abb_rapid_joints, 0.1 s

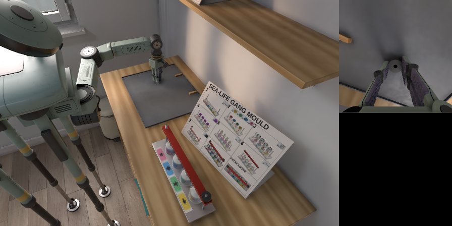R joints -80 99 85 91 81 94 51, 682 303 29, 0 0 -100, -90 -44 0, 31. Torso joints 616. Base. Camera 308 -754 853, 27 64 -72, 92 -40 -1
MoveAbsJ [-79.8,98.6,85.3,91.3,81.4,94.4,51.5], vmax, fine, tool0;
g_MoveTo 30.9;
Set_torso [616.0];
Set_base [0.0,0.0,0.0];

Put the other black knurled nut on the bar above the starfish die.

MoveAbsJ [-79.9,101.1,83.1,92.5,78.8,96.1,45.9], vmax, fine, tool0;
g_MoveTo 26.5;
Set_base [0.1,0.0,0.0];
